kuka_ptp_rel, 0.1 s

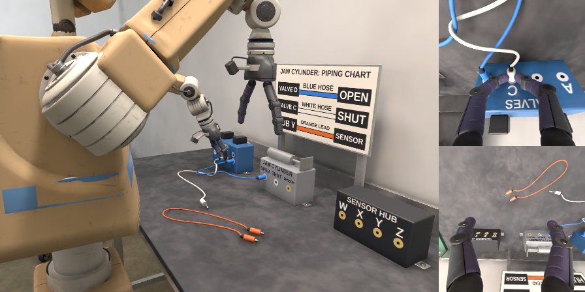R joints 134 -7 -113 67 -84 50 68, 404 -67 290, 0 0 -100, 0 100 0, 126, tips 0 -74 146, 0 74 147. L joints 100 43 -121 68 -45 2 30, 586 422 61, 46 0 -89, 0 100 0, 8, tips 0 12 146, 0 -12 146. Torso joints 484. Base. Camera -28 -675 426, 46 85 -25, 88 -48 1

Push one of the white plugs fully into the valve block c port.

L: GRIP(14.2)
L: SET_thumb({thumb_x 0.0, thumb_y 2.0, thumb_z 0.4})
L: SET_index({index_x 0.0, index_y -1.6, index_z 0.3})
